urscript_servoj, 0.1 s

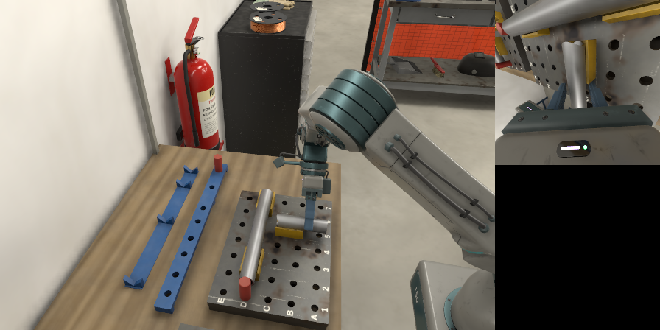R joints 7 52 -49 108 -125 -82 -89, 411 -208 925, -4 56 -82, 4 -82 -57, 43. Torso joints 567. Base. Camera 407 406 1597, 19 -75 -63, -97 -23 -2
servoj([0.1153, 0.9108, -0.8612, 1.8825, -2.1886, -1.4277, -1.5462])
rq_move(155)
set_torso([0.567])
set_base([0.000, 0.000, 0.0000])

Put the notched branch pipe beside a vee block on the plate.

servoj([0.1152, 0.9116, -0.8604, 1.8811, -2.1897, -1.4280, -1.5474])
set_base([0.000, 0.000, -0.0001])
